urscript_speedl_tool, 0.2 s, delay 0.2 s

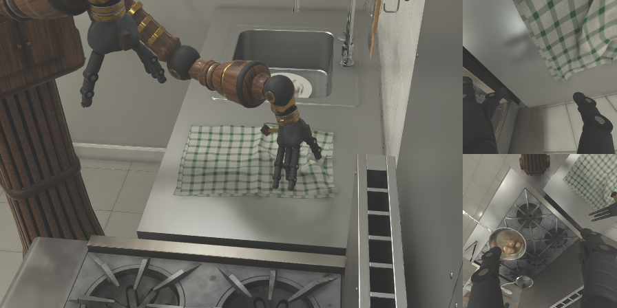R -236 642 984, 0 100 0, 80 0 60, 126, tips 0 -75 145, 23 74 147, 0 74 147, -23 74 147. L 147 1089 1234, 28 94 -20, 59 -1 80, 112, tips 0 66 146, 23 -102 129, 0 -63 147, -23 -99 132. Camera 1225, -3 64 77, 100 4 0

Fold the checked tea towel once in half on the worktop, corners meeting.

speedl(in_tool([0.000, 0.000, 0.000, 0.00, 0.00, 0.00]), a=5) # right
rq_move(0) # right
set_thumb([0.000, 0.000, 0.000]) # right
set_index([0.000, 0.000, 0.000]) # right
set_middle([0.000, 0.000, 0.000]) # right
set_ring([0.000, 0.000, 0.000]) # right
speedl(in_tool([-0.005, 0.025, 0.029, -0.07, -0.01, -0.17]), a=5) # left
rq_move(80) # left
set_thumb([0.000, -0.015, 0.001]) # left
set_index([0.000, 0.000, 0.000]) # left
set_middle([0.000, 0.034, 0.003]) # left
set_ring([0.000, 0.000, 0.000]) # left
